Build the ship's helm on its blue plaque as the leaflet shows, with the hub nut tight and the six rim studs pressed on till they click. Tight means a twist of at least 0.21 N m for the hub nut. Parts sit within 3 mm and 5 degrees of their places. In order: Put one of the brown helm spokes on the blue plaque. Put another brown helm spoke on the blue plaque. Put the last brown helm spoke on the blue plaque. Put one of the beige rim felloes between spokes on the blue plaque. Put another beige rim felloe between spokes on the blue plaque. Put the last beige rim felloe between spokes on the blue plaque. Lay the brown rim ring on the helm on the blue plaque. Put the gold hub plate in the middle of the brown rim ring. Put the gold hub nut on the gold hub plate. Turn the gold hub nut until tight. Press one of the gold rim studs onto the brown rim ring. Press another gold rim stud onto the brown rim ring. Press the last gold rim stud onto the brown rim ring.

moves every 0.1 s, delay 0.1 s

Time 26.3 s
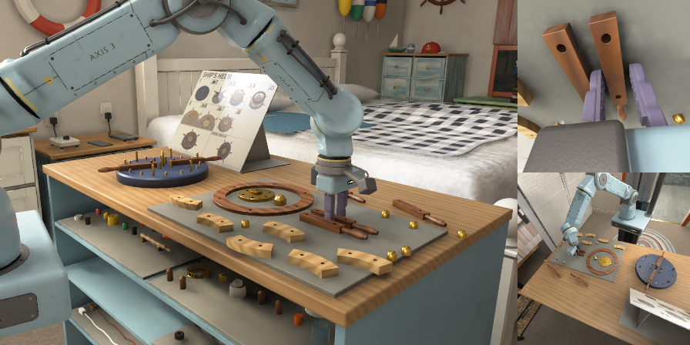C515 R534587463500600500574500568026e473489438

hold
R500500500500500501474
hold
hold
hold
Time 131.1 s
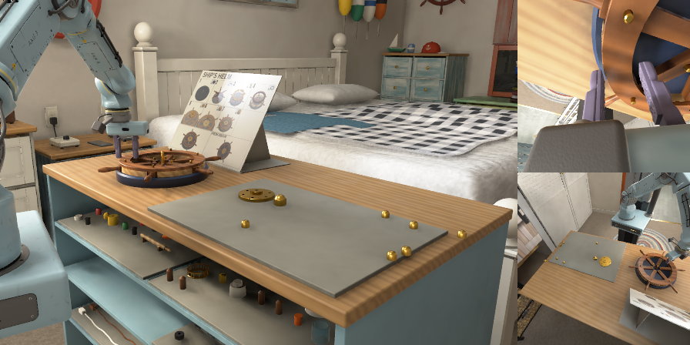C515 R406577561500600500600500494035e395482494

R522487488500504500500
R533489482500505500500e513486488
R543491475500507500500e517486486
R551493470500508500500e523486485
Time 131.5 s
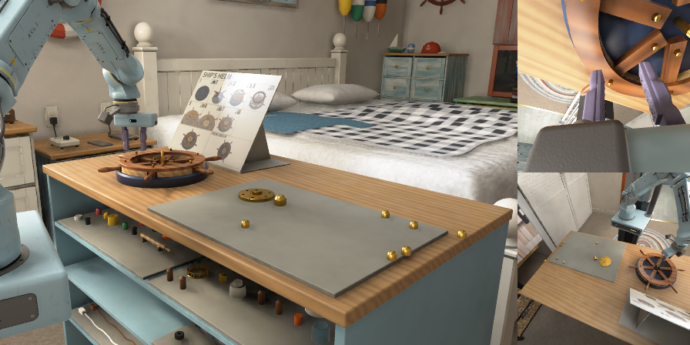C515 R415571556500600500599500489035e399476489

R555496468500509500500e527489485
R556499468499509500500e528492486
R555500468499509500500e527495487
R556500468500509500500e527496487
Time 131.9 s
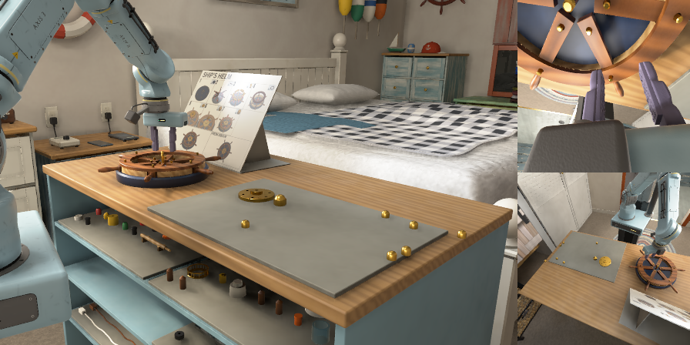C515 R438569542500600500597500476035e410471483

R555500468500508500500e527498488
R556502468500509500500
R556503468500509500500
R556506468500509500500
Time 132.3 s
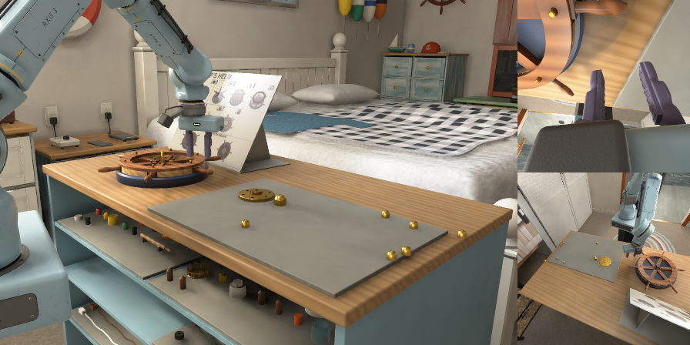C515 R462569528500600500593500463035e422470477

R552508470500508500500
R547510472500508500500
R539512477500506499500
R530514482500505499500
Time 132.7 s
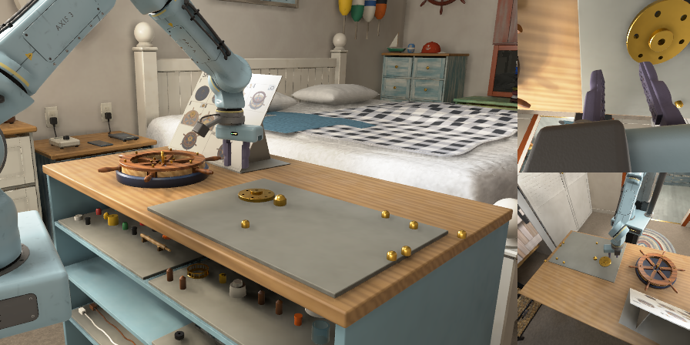C515 R485572514499600500587501451035e435473472

R520513489500503500500
R511512494500502500500
R504508497
R501504499
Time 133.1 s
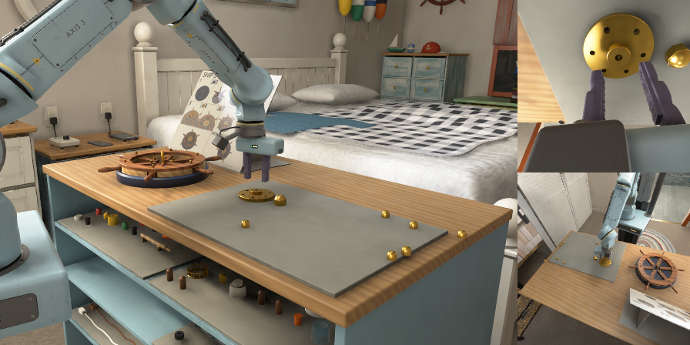C515 R495578508500600500585500447035e442478471

hold
hold
hold
R499504501
R499509501
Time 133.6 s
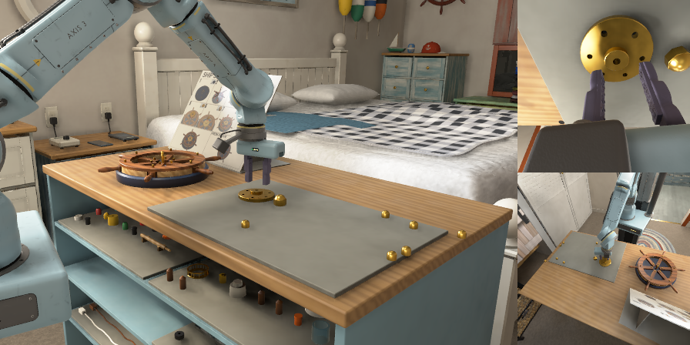C515 R495579508500600500585500447035e443478472

R500512501
R500511500
R500509500
R500507500
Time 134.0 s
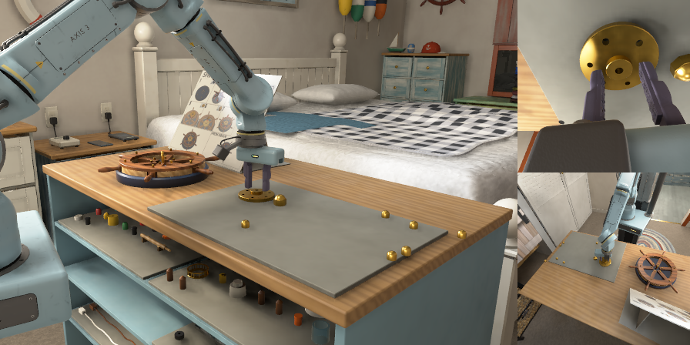C515 R495583508500600500585500447035e444481473

hold
hold
hold
R500500500500500500465
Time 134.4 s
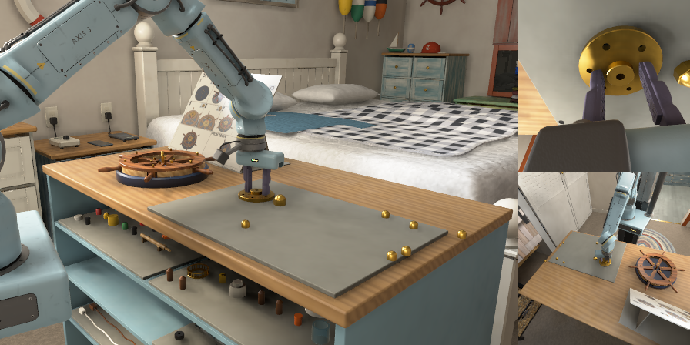C515 R495585509500600500585500447035e444482473

hold
hold
hold
hold
